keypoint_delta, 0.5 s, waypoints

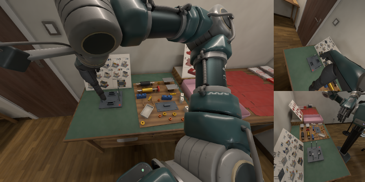R -145 221 225, -1 100 0, -66 -1 75, 96, tips 15 -12 123, 21 106 124, 4 106 125, -13 107 122, -28 104 102. Base. Head -30 47. Camera 620, 0 73 68, 100 0 0

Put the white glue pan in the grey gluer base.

R625622587511501510489501487 B500500500
